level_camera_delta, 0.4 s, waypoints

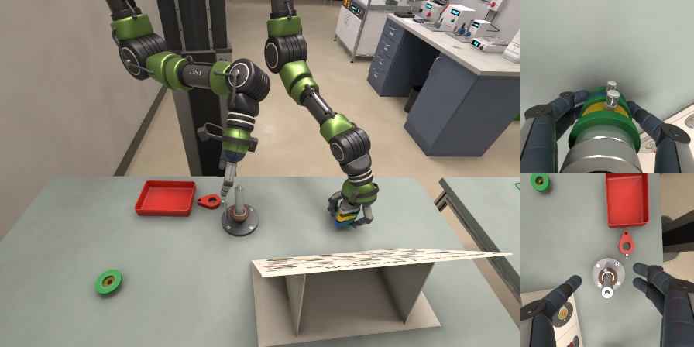R -69 448 437, -25 97 -1, -4 0 100, 72, tips 0 -45 145, 12 44 146, -12 44 146. L 280 604 436, -6 100 -5, 74 1 -68, 49, tips 0 33 145, 12 -33 146, -12 -34 146. Base. Camera 1482, 3 70 71, 100 -4 0

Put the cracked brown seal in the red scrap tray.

R534501498500500510499t500500500i500500500m500500500 L500499500500500500485t500484496i500512498m500513497 B500500500
